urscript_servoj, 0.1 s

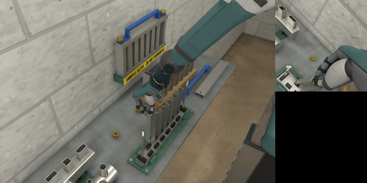R joints 78 27 119 10 8, 176 -468 220, 4 24 -97, 8 -97 -24, 0, tips 14 35 125, 20 46 120, 5 46 116. Torso joints 803. Base. Camera 670 -175 844, -61 -41 -67, -56 83 0
servoj([1.3689, 0.4733, 2.0767, 0.1812, 0.1423])
rq_move(255)
set_thumb([0.014, 0.035, 0.125])
set_index([0.020, 0.046, 0.120])
set_middle([0.005, 0.046, 0.116])
set_torso([0.803])
set_base([0.000, 0.000, 0.0000])

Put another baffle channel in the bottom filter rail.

servoj([1.3687, 0.5253, 2.0792, 0.1243, 0.1428])
set_thumb([0.016, 0.051, 0.120])
set_index([0.020, 0.042, 0.118])
set_middle([0.005, 0.041, 0.113])
